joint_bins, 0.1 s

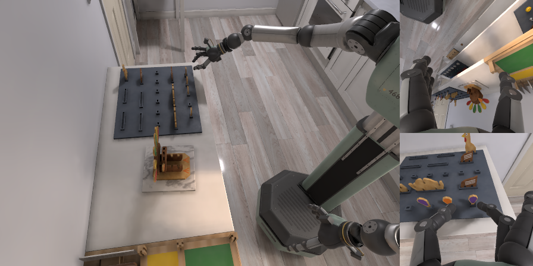R joints -37 45 50 69 -34 4 136, 333 -841 112, 75 -35 -56, -42 -91 0, 41, tips 0 -30 145, 23 102 129, 0 29 146, -23 103 129. L joints 94 43 -110 112 -48 0 -9, 503 83 185, 10 -41 -91, 97 24 0, 126, tips 0 76 145, 23 -74 147, 0 -74 147, -23 -74 147. Torso joints 830. Base. Camera 909 57 954, -34 -48 -81, -85 53 4

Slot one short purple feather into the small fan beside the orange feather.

136 133 120 115 130 133 125 84 128 128 128 128 128 128 128 128 128 128 128 128 128 128 128 128 128 128 128 255 128 128 128 128 128 128 128 128 128 128 128 128 128 128 128 128
